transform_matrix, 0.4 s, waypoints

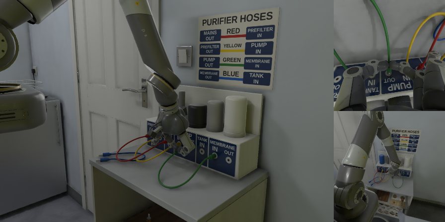R 590 -42 64, 36 17 -92, -9 99 14, 1, tips 0 -14 159, 30 108 171, 0 10 161, -30 99 174. Camera 40 -728 394, 57 79 -21, 81 -59 0
matrix: -0.929 -0.094 0.358 0.590 -0.035 0.985 0.168 -0.042 -0.368 0.144 -0.919 0.064; gripper: 0.001; thumb: 0.000 -0.014 0.159; index: 0.030 0.108 0.171; middle: 0.000 0.010 0.161; ring: -0.030 0.099 0.174

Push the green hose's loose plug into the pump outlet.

matrix: -0.935 -0.077 0.345 0.599 -0.024 0.987 0.156 -0.042 -0.353 0.138 -0.926 0.059; gripper: 0.000; thumb: 0.000 -0.010 0.156; index: 0.030 0.110 0.169; middle: 0.000 0.003 0.157
